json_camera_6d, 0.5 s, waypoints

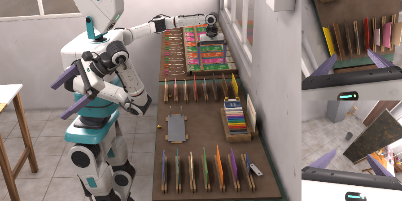R -305 0 1294, -77 59 24, -37 -72 58, 128. L 350 -217 2215, 7 89 46, -100 4 7, 128. Base. Camera 1039, -7 -89 -46
{"right": {"position": [-0.305, 0.000, 1.294], "rotation": [-0.518, -0.360, -0.776, -0.370, -0.724, 0.583], "gripper": 0.128}, "left": {"position": [0.350, -0.217, 2.215], "rotation": [-0.047, 0.461, -0.886, -0.996, 0.042, 0.074], "gripper": 0.128}, "base": [0.000, 0.000, 0.000]}

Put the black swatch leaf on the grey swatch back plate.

{"right": {"position": [-0.294, -0.130, 1.310], "rotation": [-0.290, -0.251, -0.924, 0.045, -0.967, 0.249], "gripper": 0.128}, "left": {"position": [0.350, -0.217, 2.215], "rotation": [-0.047, 0.462, -0.886, -0.996, 0.042, 0.074], "gripper": 0.128}, "base": [0.000, 0.000, 0.000]}
